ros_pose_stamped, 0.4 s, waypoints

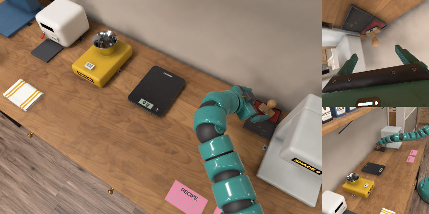R 404 -763 126, -52 -67 -53, 79 -61 0, 108. Camera 471 -215 844, 26 -43 -87, -85 -53 1
pose: {position: {x: 0.4043, y: -0.7634, z: 0.1259}, orientation: {x: 0.785, y: 0.385, z: -0.434, w: 0.216}}
gripper: {position: 0.1081}

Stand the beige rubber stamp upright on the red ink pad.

pose: {position: {x: 0.4178, y: -0.7458, z: 0.1411}, orientation: {x: 0.786, y: 0.384, z: -0.436, w: 0.214}}
